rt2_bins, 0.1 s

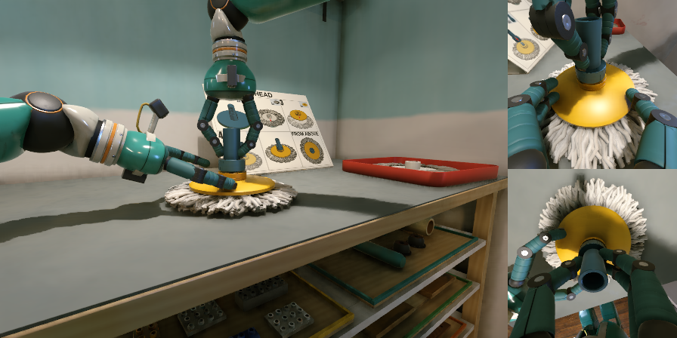R 557 -264 91, 0 0 -100, -42 -91 0, 20, tips 0 -20 145, 12 17 146, -12 18 146. L 555 -224 47, 0 -94 -35, -100 3 -9, 100, tips 0 59 146, 12 -58 147, -12 -58 147. Base. Camera 165 -51 116, 82 -55 -14, -56 -83 0

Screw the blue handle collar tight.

0 129 128 128 128 129 93 243 128 128 128 128 128 128 128 128 128 128 128 128 128 128 128 83 128 128 128 128 128 128 128 128 128 128 128 128
